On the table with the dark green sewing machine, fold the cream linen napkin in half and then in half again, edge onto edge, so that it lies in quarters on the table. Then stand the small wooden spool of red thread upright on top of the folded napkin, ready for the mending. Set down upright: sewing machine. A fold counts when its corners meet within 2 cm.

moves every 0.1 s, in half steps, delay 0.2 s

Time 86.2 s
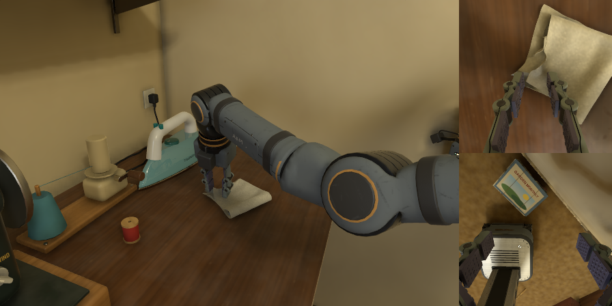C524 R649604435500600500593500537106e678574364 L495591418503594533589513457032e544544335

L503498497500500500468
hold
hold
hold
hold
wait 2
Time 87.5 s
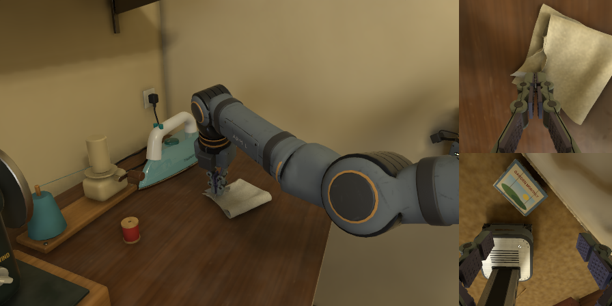C524 R649604435500600500593500537106e678574364 L495591418503594533589513457001e544544335

L479480507
hold
L492494502
hold
hold
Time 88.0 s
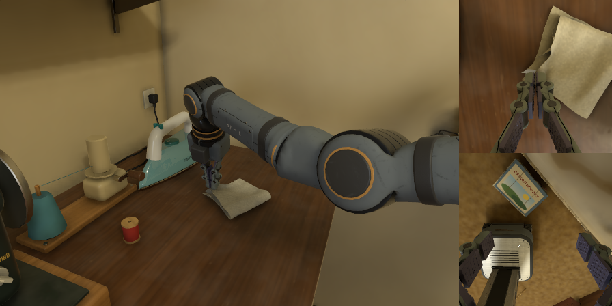C524 R649604435500600500593500537106e678574364 L492588419503594533589512457001e542538337

hold
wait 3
L505498497
hold
hold
L503496497
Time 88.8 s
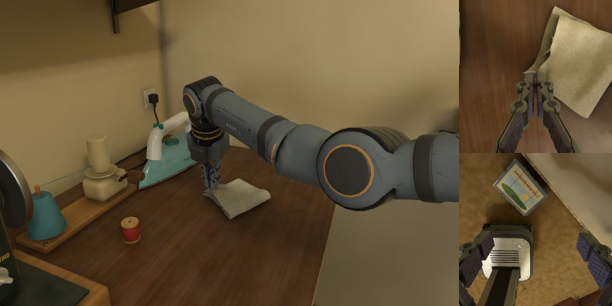C524 R649604435500600500593500537106e678574364 L492588419503594533589513457001e542538337

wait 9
L498498500
L495498503
L493500506
L493500506
hold
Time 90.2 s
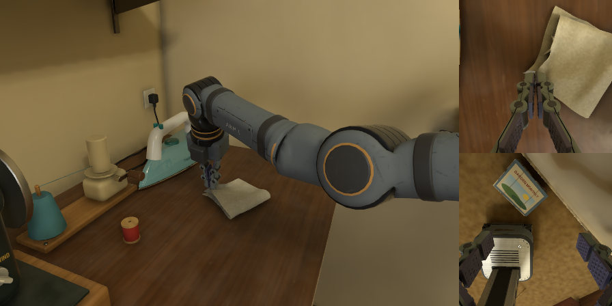C524 R649604435500600500593500537106e678574364 L491588420503594533589512457001e542535339

hold
L502496498
hold
hold
hold
